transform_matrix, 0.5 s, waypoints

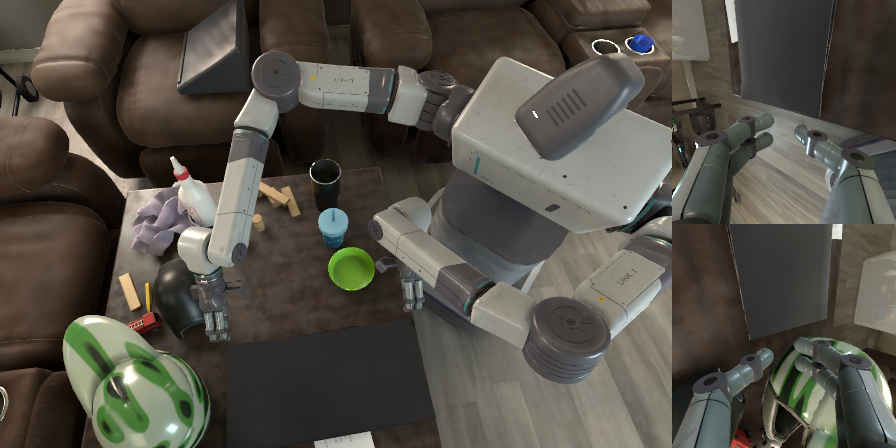R 811 -379 150, 41 38 -83, 58 59 56, 22, tips 0 -20 145, 12 19 147, -12 19 147. L 472 -64 149, 39 42 -82, -57 -58 -57, 22, tips 0 20 145, 12 -19 146, -12 -19 147. Camera 810 -32 1060, -38 -30 -87, -62 79 0
right matrix: -0.701 0.585 0.407 0.811 0.713 0.587 0.384 -0.379 -0.015 0.559 -0.829 0.150; gripper: 0.022; thumb: 0.000 -0.020 0.145; index: 0.012 0.019 0.147; middle: -0.012 0.019 0.147
left matrix: 0.717 -0.575 0.395 0.472 -0.697 -0.583 0.417 -0.064 -0.010 -0.574 -0.819 0.149; gripper: 0.022; thumb: 0.000 0.020 0.145; index: 0.012 -0.019 0.146; middle: -0.012 -0.019 0.147

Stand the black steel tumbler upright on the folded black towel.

right matrix: -0.636 0.696 0.333 0.732 0.762 0.498 0.413 -0.399 0.122 0.517 -0.848 0.200; gripper: 0.062; thumb: 0.000 -0.043 0.145; index: 0.012 0.041 0.147; middle: -0.012 0.041 0.147
left matrix: 0.717 -0.575 0.395 0.469 -0.697 -0.583 0.417 -0.026 -0.010 -0.574 -0.819 0.170
